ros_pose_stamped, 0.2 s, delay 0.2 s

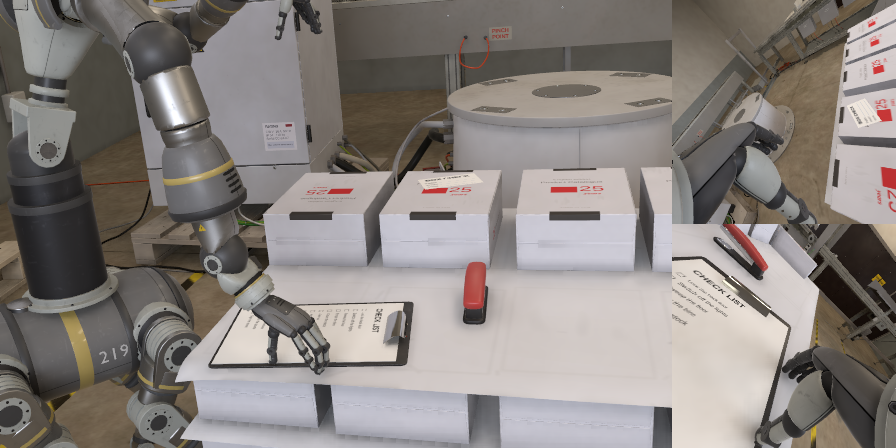R 217 -642 614, -1 0 -100, 62 -78 -1, 70, tips 13 -3 104, 18 81 105, 3 80 105, -11 81 102, -23 80 90. L 590 -94 1047, 0 0 -100, -100 0 0, 81, tips 13 10 103, 18 -89 104, 3 -89 105, -11 -90 102, -24 -88 86. Camera -293 -1655 1222, 48 81 -33, 84 -54 -9
right_pose: {position: {x: 0.2172, y: -0.6424, z: 0.6138}, orientation: {x: -0.944, y: -0.330, z: 0.004, w: 0.002}}
right_gripper: {position: 0.0703}
right_thumb: {thumb_x: 0.0127, thumb_y: -0.0025, thumb_z: 0.1044}
right_index: {index_x: 0.0176, index_y: 0.0806, index_z: 0.1052}
right_middle: {middle_x: 0.0033, middle_y: 0.0802, middle_z: 0.1053}
right_ring: {ring_x: -0.0108, ring_y: 0.0811, ring_z: 0.1023}
right_little: {little_x: -0.0227, little_y: 0.0800, little_z: 0.0898}
left_pose: {position: {x: 0.5904, y: -0.0944, z: 1.0469}, orientation: {x: 0.707, y: -0.707, z: -0.001, w: 0.000}}
left_gripper: {position: 0.0806}
left_thumb: {thumb_x: 0.0126, thumb_y: 0.0103, thumb_z: 0.1033}
left_index: {index_x: 0.0177, index_y: -0.0890, index_z: 0.1043}
left_middle: {middle_x: 0.0033, middle_y: -0.0895, middle_z: 0.1053}
left_ring: {ring_x: -0.0105, ring_y: -0.0901, ring_z: 0.1021}
left_little: {little_x: -0.0236, little_y: -0.0879, little_z: 0.0857}

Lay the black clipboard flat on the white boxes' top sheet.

right_pose: {position: {x: 0.2171, y: -0.6417, z: 0.6230}, orientation: {x: -0.942, y: -0.334, z: 0.003, w: 0.001}}
right_gripper: {position: 0.0695}
right_thumb: {thumb_x: 0.0127, thumb_y: -0.0017, thumb_z: 0.1044}
right_index: {index_x: 0.0182, index_y: 0.0803, index_z: 0.1052}
right_ring: {ring_x: -0.0108, ring_y: 0.0805, ring_z: 0.1022}
right_little: {little_x: -0.0230, little_y: 0.0811, little_z: 0.0892}
left_pose: {position: {x: 0.5906, y: -0.0944, z: 1.0470}, orientation: {x: 0.707, y: -0.707, z: -0.001, w: 0.000}}
